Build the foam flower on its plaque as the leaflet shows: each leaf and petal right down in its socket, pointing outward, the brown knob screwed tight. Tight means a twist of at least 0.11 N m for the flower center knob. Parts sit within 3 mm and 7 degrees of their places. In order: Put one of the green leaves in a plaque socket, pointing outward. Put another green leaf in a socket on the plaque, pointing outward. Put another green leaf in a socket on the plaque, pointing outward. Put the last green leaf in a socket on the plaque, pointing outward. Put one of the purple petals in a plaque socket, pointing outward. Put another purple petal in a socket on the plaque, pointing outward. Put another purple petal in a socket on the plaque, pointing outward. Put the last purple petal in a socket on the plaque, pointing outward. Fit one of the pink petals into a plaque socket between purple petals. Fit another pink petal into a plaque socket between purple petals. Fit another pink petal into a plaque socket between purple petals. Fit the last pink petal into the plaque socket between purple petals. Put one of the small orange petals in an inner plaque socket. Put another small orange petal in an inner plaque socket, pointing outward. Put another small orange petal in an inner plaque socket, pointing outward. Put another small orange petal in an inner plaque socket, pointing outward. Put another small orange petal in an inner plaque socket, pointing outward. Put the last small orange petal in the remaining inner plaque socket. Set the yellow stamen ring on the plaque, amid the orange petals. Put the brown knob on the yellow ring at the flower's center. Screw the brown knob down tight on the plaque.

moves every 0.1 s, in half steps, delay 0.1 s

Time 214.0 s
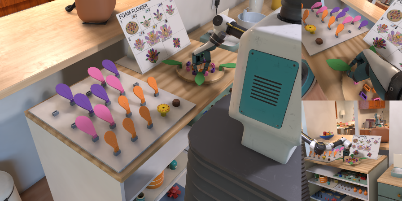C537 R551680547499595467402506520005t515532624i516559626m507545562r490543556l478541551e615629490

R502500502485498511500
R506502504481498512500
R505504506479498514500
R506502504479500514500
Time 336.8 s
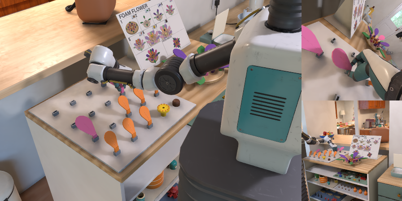C537 R465682521499600501564500577004t515533624i516560625m506545563r490543556l478542551e515628454

R502470496
R502464496
R502456498498498500500
R504452504492492503500
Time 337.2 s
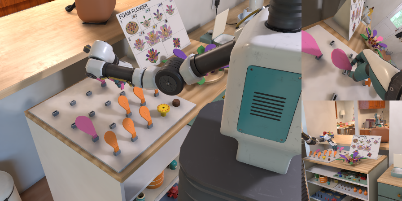C537 R465677521500600500563500577005t515533624i516560625m506545563r490543556l478542551e515628454

R507454509486484505500
R509460511481476506500
R509468509479472508500
R511474511481468508500
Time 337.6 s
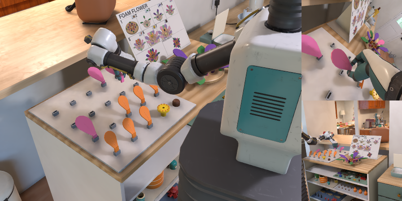C537 R466669523497600492555508583005t515533624i516560625m506545563r490543556l478542551e517629457

R509478511483466509500
R509482509485464509500
R511486509487464509500
R511488509489464509500
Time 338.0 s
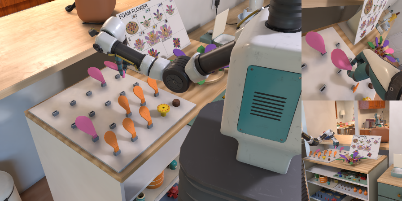C537 R467665525495598479534522591005t515533624i516560625m506545563r490543556l478542551e522631462

R509488511491462509500
R509490509493462509500
R509490507495460510500
R509490507497460510500
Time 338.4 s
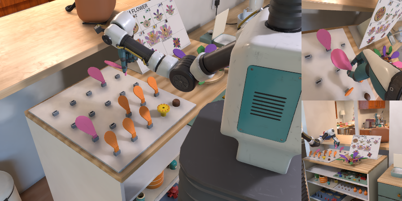C537 R469663527495596471512529595005t515533624i516560625m506545563r490543556l478542551e528633466

R509490507497462510500
R509492507499462510500
R510492505501462508500
R510494503503462508500
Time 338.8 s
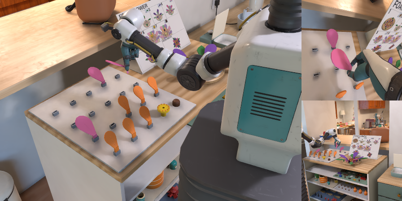C537 R471662529498595468480531593005t515533624i516560625m506545563r490543556l478542551e534635470

R510492505505460508500t502507498
R510492505505462508500
R510492503507462511500
R512494503507462509500
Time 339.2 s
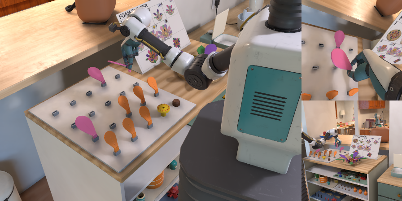C537 R473661530501596471454526585005t515533624i516560625m506545563r490543556l478542551e541637474

R512494503509462509500
R510492503509462509500
R512492501511464509500
R512492503511464509500
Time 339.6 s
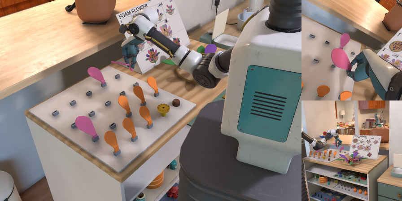C537 R475661531502597477432518571005t516533624i516560625m506545563r490543556l478542551e549637477

R512492503513464509500
R512492503513464509500
R512492499513466509500
R512492499513468507500
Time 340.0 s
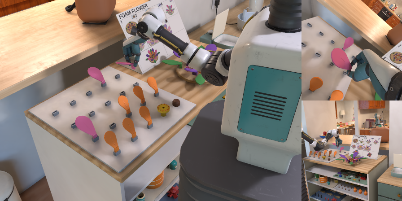C537 R477660533501599486415508553005t516533624i516560625m506545563r490543556l478542551e556637480

R510492499513472507500
R508492501510478505500
R506494499508482505500
R504494498
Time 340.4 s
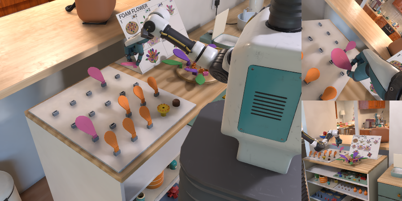C537 R479659533499600495406501535005t516533624i516560625m506545563r490543556l478542551e563637483

Rt499507498
hold
hold
hold
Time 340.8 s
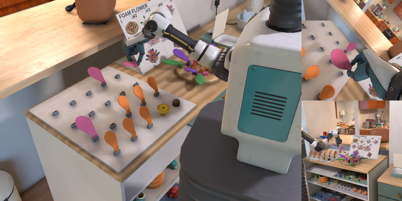C537 R479659534498600497405499531005t515533624i516560625m506545563r490543556l478542551e565636484

hold
R500498496
hold
Rt502507498i501492497
hold
